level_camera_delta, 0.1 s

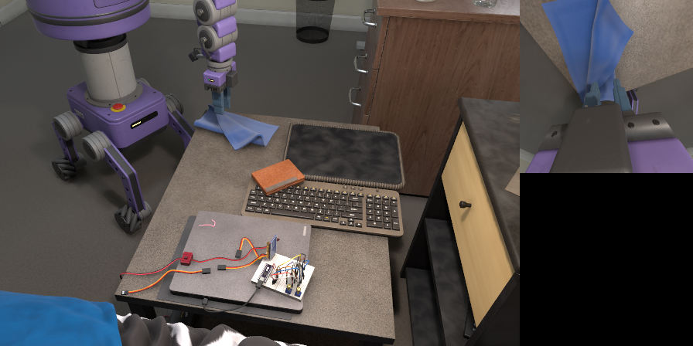R -106 645 1018, 0 100 0, -41 0 -91, 27. Camera 1153, 0 66 75, 100 0 0

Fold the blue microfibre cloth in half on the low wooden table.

R508501484500500500500
